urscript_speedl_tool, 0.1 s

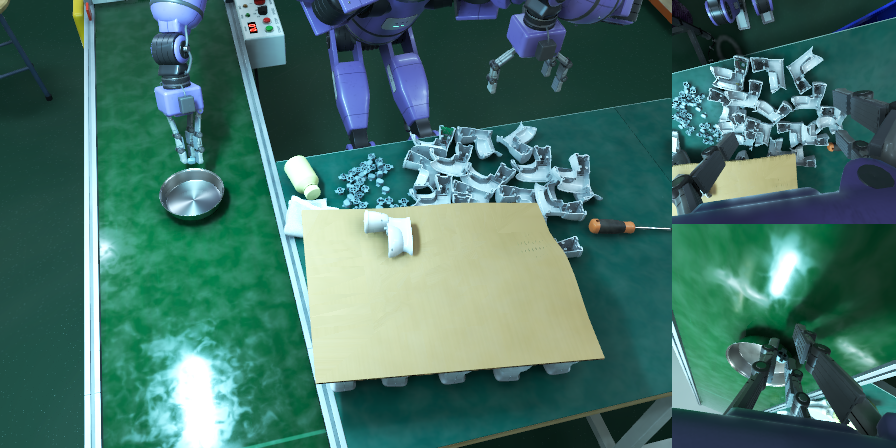R -342 1130 1133, 8 90 -43, 86 16 49, 16. L 419 933 1154, 0 100 0, 97 0 23, 128. Camera 1185, 1 78 63, 100 -1 0

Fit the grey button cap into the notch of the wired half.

speedl(in_tool([-0.050, 0.021, 0.000, -0.17, -0.34, -0.45]), a=5) # right
rq_move(224) # right
speedl(in_tool([0.000, 0.000, 0.000, 0.00, 0.00, 0.00]), a=5) # left
rq_move(0) # left
